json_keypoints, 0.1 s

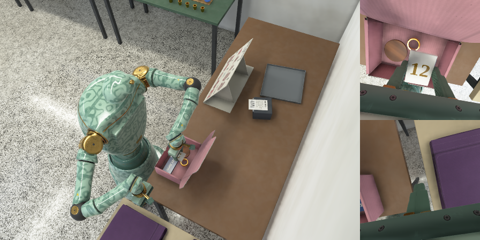R 447 -310 167, 25 -1 -97, 0 -100 1, 0. L 446 -15 166, -1 1 -100, 2 -100 -1, 49. Base. Camera 910 -583 1715, -31 42 -85, 87 49 -7
{"right": {"points": [416.1, -309.5, 282.6, 446.6, -300.1, 166.5, 446.7, -320.1, 166.6]}, "left": {"points": [447.1, -15.6, 286.4, 447.3, -49.0, 166.1, 445.6, 19.8, 166.7]}, "base": [0.0, 0.0, 0.000]}

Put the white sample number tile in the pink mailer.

{"right": {"points": [415.9, -309.3, 283.0, 446.5, -299.9, 166.9, 446.6, -319.9, 167.0]}, "left": {"points": [457.9, -45.5, 253.5, 457.6, -75.0, 133.5, 456.9, -16.1, 133.5]}, "base": [0.1, -0.1, 0.000]}
